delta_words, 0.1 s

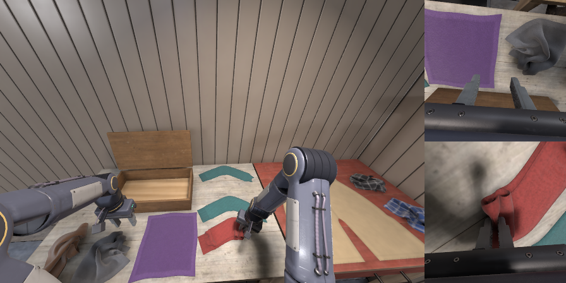R 154 771 349, -20 98 8, -90 -21 38, 9. L -338 575 281, 0 100 0, -100 0 -7, 50. Base. Camera 796, 0 56 83, 100 0 0

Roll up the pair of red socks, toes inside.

R left 1 up 2 away 1 tipnear 1 ccw 1 tipright 1 close 5 L right 0 B500500500
